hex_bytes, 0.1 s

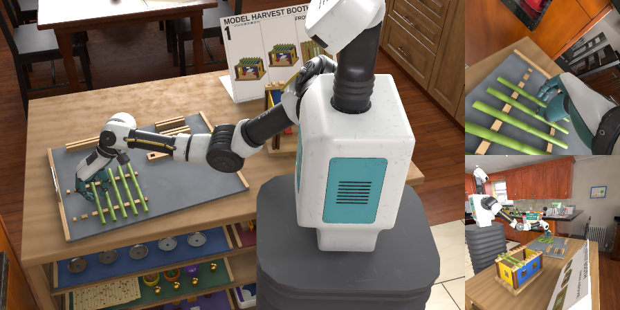R -408 1046 1094, 0 100 0, -93 0 -37, 18, tips 15 31 124, 24 64 125, 6 63 126, -10 40 66, -21 39 59. Base. Camera 1076, -1 64 77, 100 2 0

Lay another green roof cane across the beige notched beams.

806802815800800800D02800800800800800800800800800800800800800800800800800800
